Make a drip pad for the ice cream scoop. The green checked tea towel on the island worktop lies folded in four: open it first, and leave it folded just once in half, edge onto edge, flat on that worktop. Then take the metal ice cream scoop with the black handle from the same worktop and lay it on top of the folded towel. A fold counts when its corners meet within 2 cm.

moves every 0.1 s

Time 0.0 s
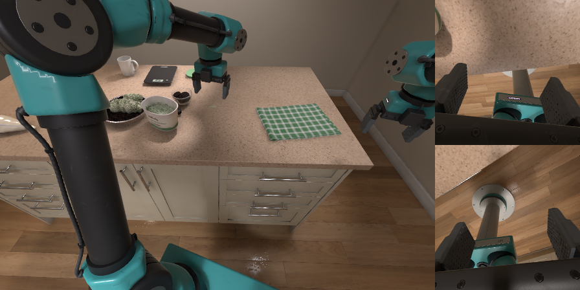C549 R622593342501600500594499466094 L497594393500600500594500467094

hold
R498504507500504500500
R495509517500509500500
R492516529500515500500
R489521538500521500500
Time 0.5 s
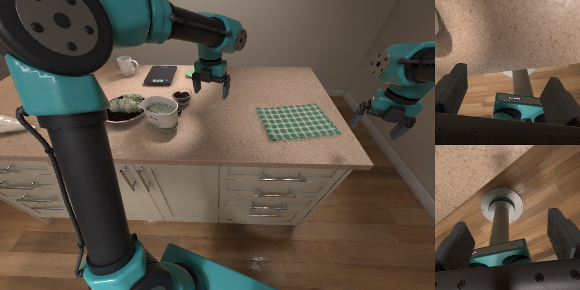C549 R619598352501600499587499450094 L497594393500600500594500467094

R487525544500524501500
R487525545501525501500
R487526547501525500500
R487525546500525500500
R487526547500526500500
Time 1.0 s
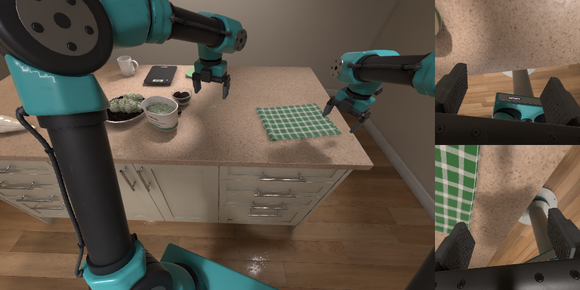C549 R612612377500600499554500416094 L497594393500600500594500467094

R488526546500526500500
R487525546501525500500
R487525547501525500500
R487525546500525500500
R488526545500524500500
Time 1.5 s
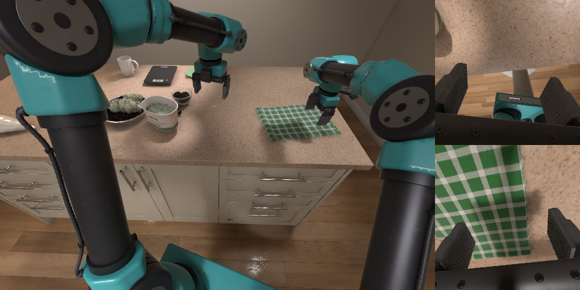C549 R605626402500600499509499400094 L497594393500600500594500467094

R489526541501521500500
R491525533501515500500
R493524526500508500500
R494525521500503500500
R496524517
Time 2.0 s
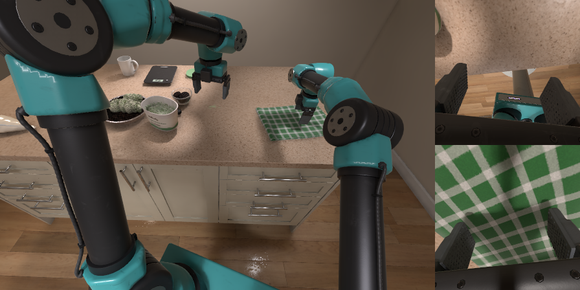C549 R600638417500600499489499401094 L497594393500600500594500467094

R497520513
R498513508
R499506503
R500501501
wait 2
R500501500
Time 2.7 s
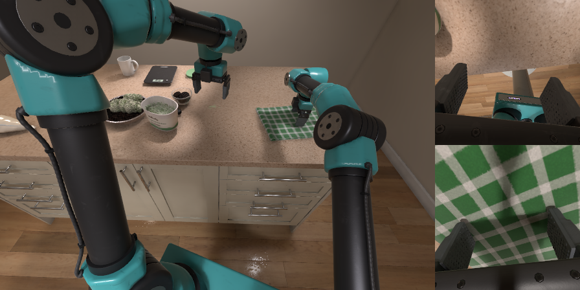C549 R599644421500600500489500401094 L497594393500600500594500467094

R500503500
R500504500
R500504500500501500500
R500503500
R500503500
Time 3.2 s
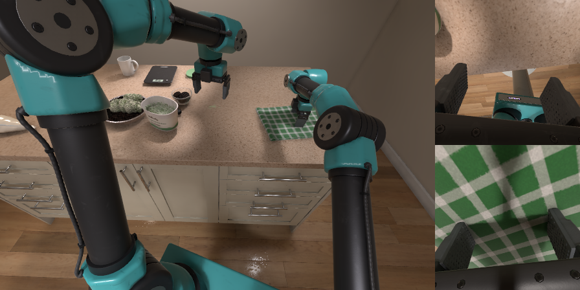C549 R599646421500600500488500401094 L497594393500600500594500467094

R500504500
R500505499
R499504498500496500500
R497504496501491500500
R496504494501486500500
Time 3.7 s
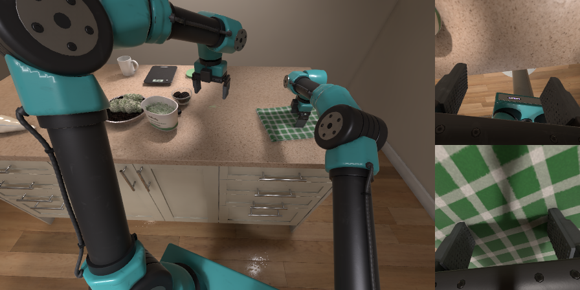C549 R599646420500600500492500400094 L497594393500600500594500467094

R495504492500483500500
R495504492500482500500
R494504492501481500500
R494504492501481500500
R494504492500481500500
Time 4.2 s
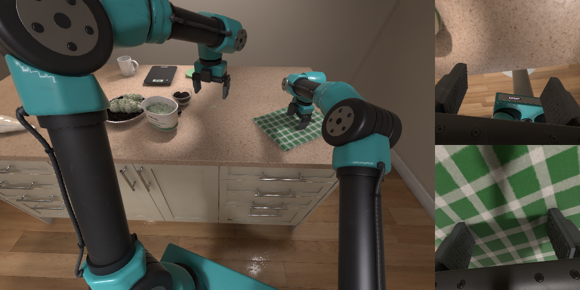C549 R596646416500600500527500404094 L497594393500600500594500467094

R495504492500481500500
R495504492501481500500
R495504492501481500500
R494504492500481500500
R494504493500481500500
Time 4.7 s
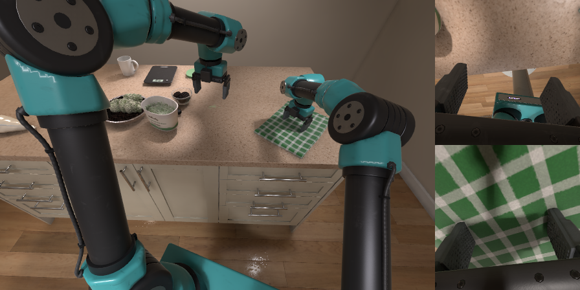C549 R594646412501600500558500419094 L497594393500600500594500467094

R495504493500481501500
R495504493500481501500
R495504493500481500500
R495504493501481500500
R495504492500481501500
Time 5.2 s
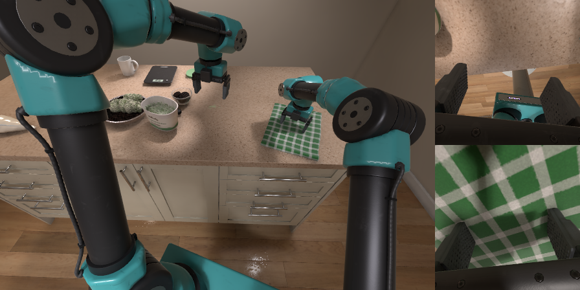C549 R591646408501600500583500444094 L497594393500600500594500467094

R495504493500481500500
R495504493500481500500
R495504494500481501500
R495504494500481501500
R495504496500480500500
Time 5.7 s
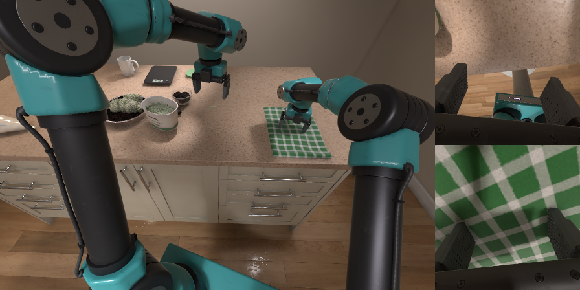C549 R589646405501600500597500475094 L497594393500600500594500467094

R495504499500480500500
R495503502500481500500
R496503506500481500500
R496504508500481500500
R496504507500481500500
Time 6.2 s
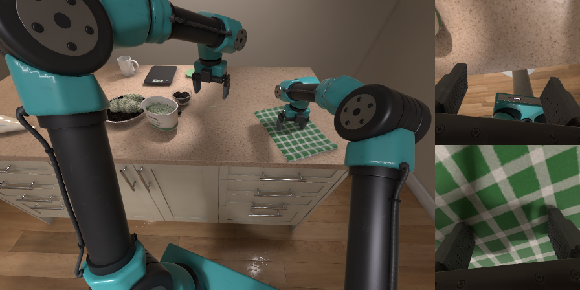C549 R587646407501600500600499510094 L497594393500600500594500467094

R496504505500481500500
R496503503500480500500
R497504500500481500500
R497504498500481500500
R497504495500481500500
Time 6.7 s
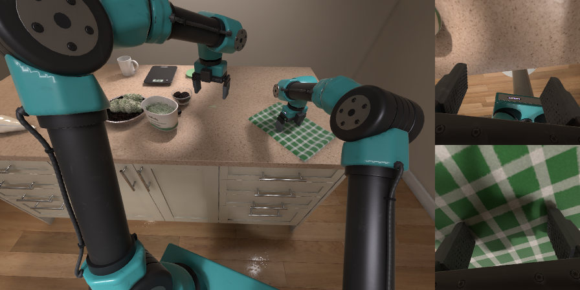C549 R585646408500600501590499543094 L497594393500600500594500467094

R496504492500481500500
R496504490500480500500
R497504489500480500500
R497504486500481499500
R497504484500481499500
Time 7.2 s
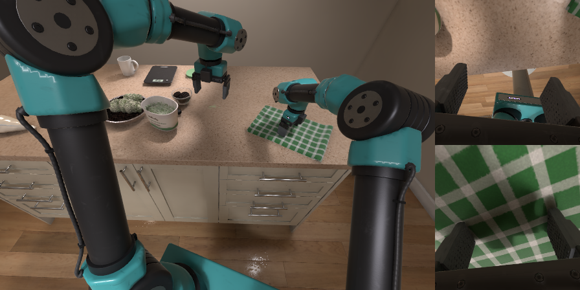C549 R584646403500600501572499569094 L497594393500600500594500467094

R497504483500481500500
R498504484500481500500
R498503488500481499500
R498503492500481499500
R498504496500483500500
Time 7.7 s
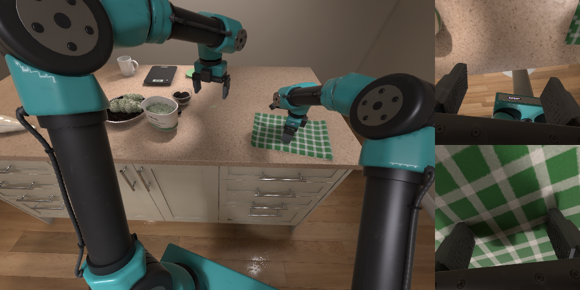C549 R583646396500600500541499591094 L497594393500600500594500467094

R499504498500486500500
R499503499500491500500
hold
hold
hold
hold
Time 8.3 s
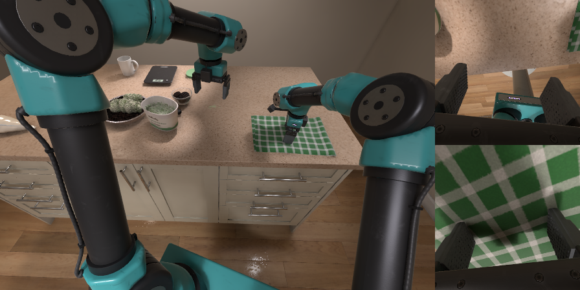C549 R583646395500600500529500596094 L497594393500600500594500467094

R500492500 L508508502499498494487
R499480500500502500495 L517516504498496488464
R494476502501513500500 L526525506496493482500
R488481503500525500490 L532530507495491477460
R485487504500532500500 L535534509495491474463
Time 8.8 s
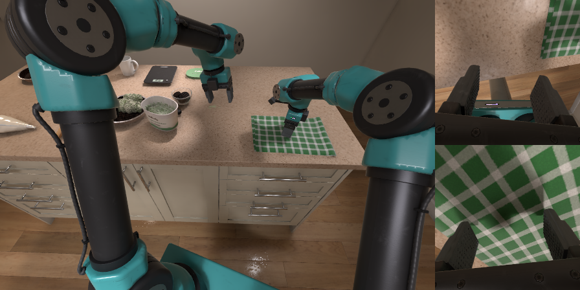C549 R581639396500600501542499591085 L506602395521598497594479475066

R485492504500534500496 L535533509495491474460
R485496504500535500500 L536534509495491474460
R485499503500535499500 L535533508495491476460
R485501503500535499500 L532530506496493482465
R485504503500535499500 L529528504498496487500
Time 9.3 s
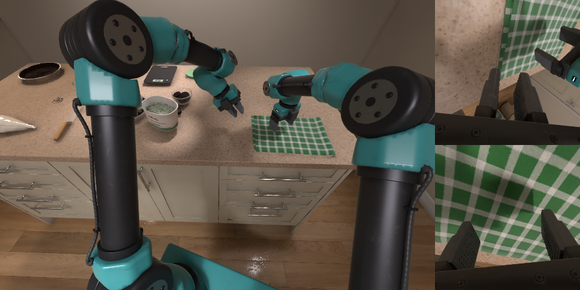C549 R572636398502600501591498541080 L527621400564577496576436494017

R487504503500534499500 L528527501499498492500
R488505503500530499500 L526527500499498495500
R492510502501520499500 L526525499
R496514501500509499500 L525525499
R499510500500503500500 L521520498
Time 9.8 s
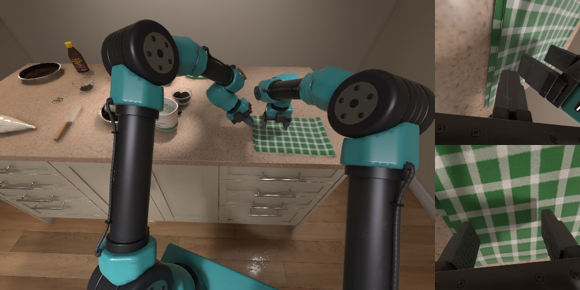C549 R566640399505600500600495497080 L542636400571571497571429497000

L515515499
L507507499
L502503500
L500500500
hold
hold
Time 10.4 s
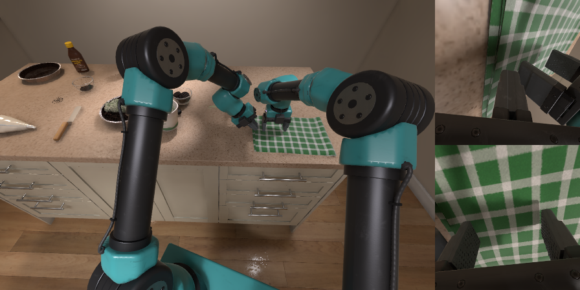C549 R566641399504600500600496496080 L546640400571571497571429497000

R500501500 L499502500
R499502500500501501500 L499505500
R498502501 L499506500
R498502501 L499506500
R498502500 L499505500
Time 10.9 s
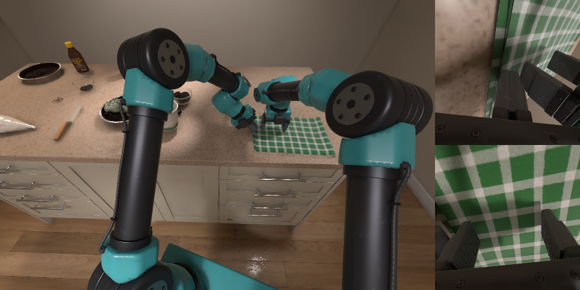C549 R566642399503600500600497495080 L545641400571571497571429497000

R498502500 L500505500
R498502500 L500505500
R498502500 L500505500
R499502500 L501504499
L501504499
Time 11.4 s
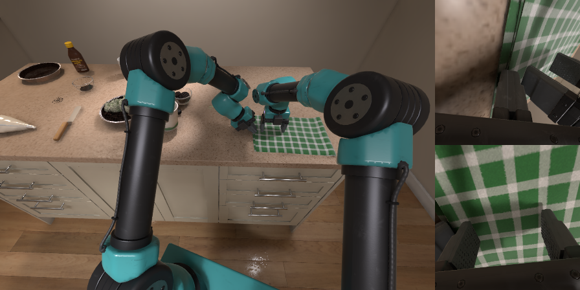C549 R565643399503600500600497495080 L545644400571571497571429497000

L500504500
L500500500
hold
hold
hold
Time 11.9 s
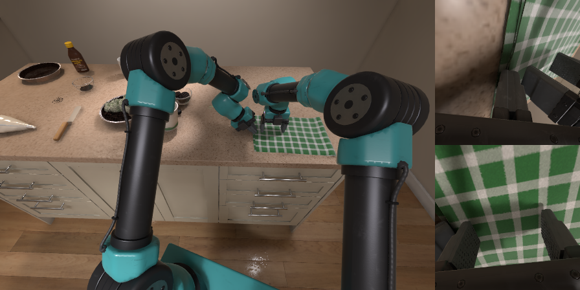C549 R565643399503600500600497495080 L545644400571571497571429497000

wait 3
R500501500 L500499500
R500502500 L499498500
R500502500 L499498500
R500502500 L498499500
R500503500 L498501500
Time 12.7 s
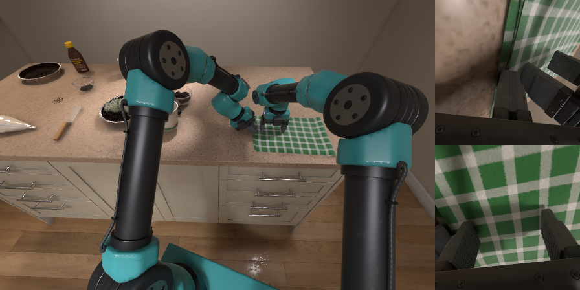C549 R565644399503600500600497495080 L545644400571571497571429497000

R500503500 L499502500
R500502500 L500502500
R500502500
R500503500
R500503500
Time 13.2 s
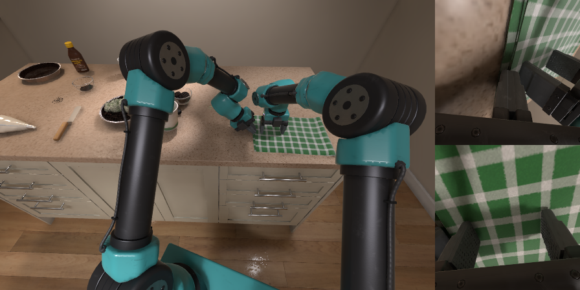C549 R565646399503600500600497495080 L544644400571571497571429497000

R500503500
R500504500
R500500500
hold
L500500500
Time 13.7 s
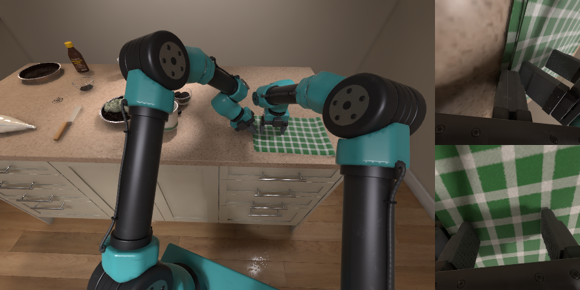C549 R565646399503600500600497496080 L544645400571571497571429497000

hold
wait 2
L500502500
R500501500500500500491 L500503500
R502501500
R504501500500500500480
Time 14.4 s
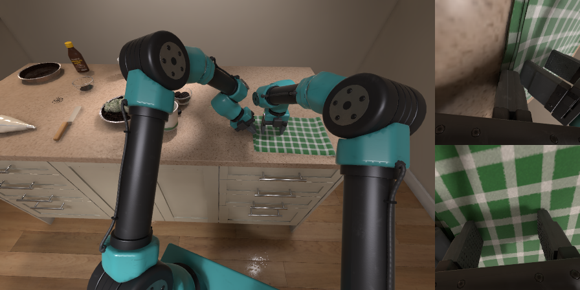C549 R565646399503600500600497496067 L545645400571570497570429497000

R506501500
R507501500500500499485
R508500500
R507501499500500500485
R507501499
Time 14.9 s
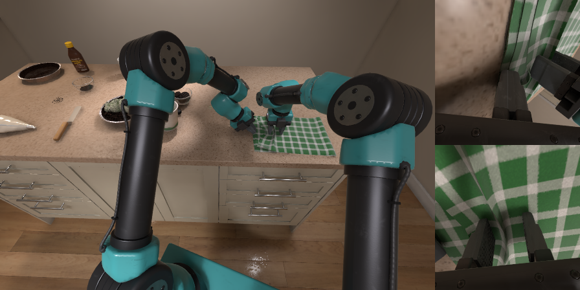C549 R569646399503600500600497496038 L545645400571570497570429497000

R507500500500500500503
R507497500
R504493500500500499513
R498492500
R492494501500500500518
